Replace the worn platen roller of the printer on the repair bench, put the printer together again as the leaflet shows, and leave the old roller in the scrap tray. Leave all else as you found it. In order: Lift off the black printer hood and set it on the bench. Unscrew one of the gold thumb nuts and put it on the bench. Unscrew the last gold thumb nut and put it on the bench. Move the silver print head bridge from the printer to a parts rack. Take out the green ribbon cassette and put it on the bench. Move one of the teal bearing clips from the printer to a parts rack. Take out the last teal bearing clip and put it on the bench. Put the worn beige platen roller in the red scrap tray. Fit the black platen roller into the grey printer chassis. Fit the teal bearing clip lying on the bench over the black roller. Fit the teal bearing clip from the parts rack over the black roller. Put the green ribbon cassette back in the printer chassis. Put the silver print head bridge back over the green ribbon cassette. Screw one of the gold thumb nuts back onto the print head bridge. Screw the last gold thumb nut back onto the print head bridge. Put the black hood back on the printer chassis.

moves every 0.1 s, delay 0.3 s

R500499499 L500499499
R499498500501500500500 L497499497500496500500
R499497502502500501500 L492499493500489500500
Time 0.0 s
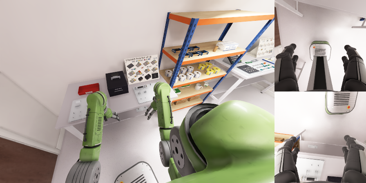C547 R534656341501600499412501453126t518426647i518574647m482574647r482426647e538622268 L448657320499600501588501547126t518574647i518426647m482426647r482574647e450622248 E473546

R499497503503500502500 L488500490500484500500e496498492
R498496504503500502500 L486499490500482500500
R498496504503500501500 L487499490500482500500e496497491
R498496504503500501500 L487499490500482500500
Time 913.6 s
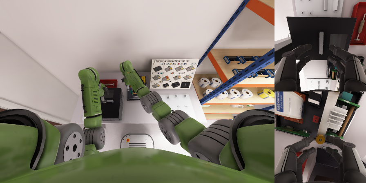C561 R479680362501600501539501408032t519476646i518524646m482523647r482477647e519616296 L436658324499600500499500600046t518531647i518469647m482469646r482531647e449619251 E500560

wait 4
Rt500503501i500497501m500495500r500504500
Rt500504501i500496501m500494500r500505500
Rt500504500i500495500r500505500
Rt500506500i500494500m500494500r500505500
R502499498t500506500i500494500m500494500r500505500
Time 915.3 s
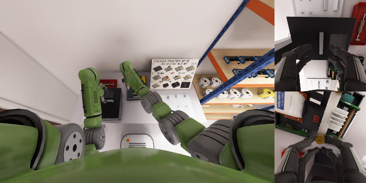C561 R480681362501600501541501409023t519480647i518519647m482508647r482490647e519616295 L436658324499600500499500600046t518531647i518469647m482469646r482531647e449619251 E500560

R501499499500501500500t500528486i500462478m500464473r500535474
R501499499500504500500t500532481i500456471m500459466r500540467
R501498500501507500500r500539469
R500498500501509500500i500457472r500539469
R500498500500510500500t500531483
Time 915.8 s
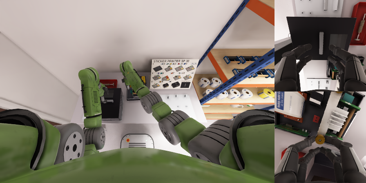C561 R480681362501600501541501409018t519483646i518517646m482504646r482494645e519616295 L436658324499600500499500600046t518531647i518469647m482469646r482531647e449619251 E500560

R500498500500510500500
R501498500500509500500
R501497500500509500500
R501498500500509500500
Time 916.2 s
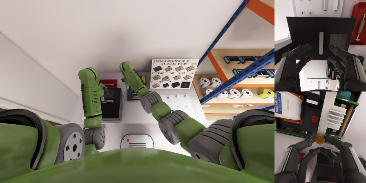C561 R479681362501600501530501405017t518483646i518517646m482504645r482495645e518616296 L436658324499600500499500600046t518531647i518469647m482469646r482531647e449619250 E500560

R501498500501509500500
R501498500501509500500
R501498500500507500500
R501497499500504500500
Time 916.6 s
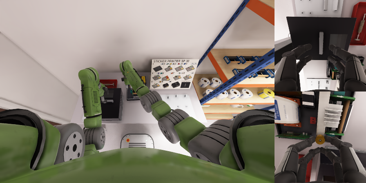C561 R479681363501600501518500402017t518484646i518517646m482504645r482495645e518615296 L436658324499600500499500600046t518531647i518469647m482469646r482531647e449619250 E500560

R501497499500503500500
R501497499501503500500
R501497499501504500500
R501497499500504500500
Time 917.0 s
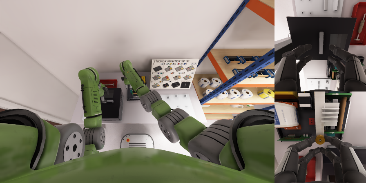C561 R479681364501600501509501400017t518483646i518517646m482504645r482495645e518615297 L436658324499600500499500600046t518531647i518469647m482469646r482531647e449619250 E500560

R501497499500503500500
R501497499500503500500
R501497499501503500500
R501498499500504500500
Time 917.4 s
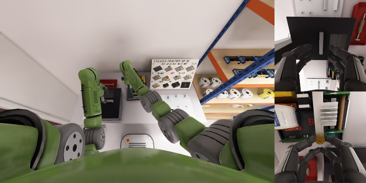C561 R479681364501600501504501400017t518483646i518517646m482504645r482495645e518615296 L436658324499600500499500600046t518531647i518469647m482469646r482531647e449619250 E500560

R501497499500504500500
R501497499500504500500
R501498499501506500500
R502498500500508499500
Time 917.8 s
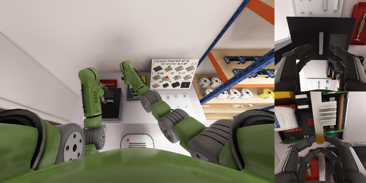C561 R479681364501600501500501400017t518483646i518517646m482504645r482495645e518615296 L436658324499600500499500600046t518531647i518469647m482469646r482531647e449619250 E500560

R502498499500507499500
R501498499500505500500
R501498499500503500500
R501498499500503500500
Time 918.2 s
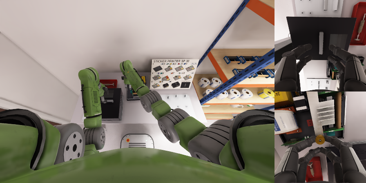C561 R479681364501600501493501400017t518483646i518517646m482504645r482495645e518615297 L436658324499600500499500600046t518531647i518469647m482469646r482531647e449619250 E500560

R501498499500503500500
R500498499501504500500
R500498499501506500500
R500498500500508500500i499457472
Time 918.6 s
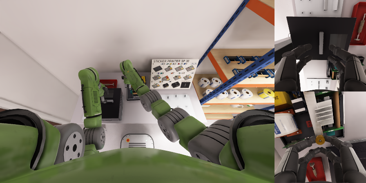C561 R479681364501600500487501401017t518484646i518517646m482504645r482495645e518615297 L436658324499600500499500600046t518531647i518469647m482469646r482531647e449619250 E500560

R500498500500509500500i499457472
R499498500500508500500i499457472
R499498500500505500500i499457471
Ri499457472
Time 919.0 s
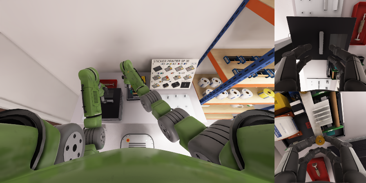C561 R480681365501600501479501402016t518484645i518517646m482504645r482495645e518615297 L436658324499600500499500600046t518531647i518469647m482469646r482531647e449619251 E500560

Ri499457471
Ri499457471
R500499499i499457471 L500497499
Ri499457471
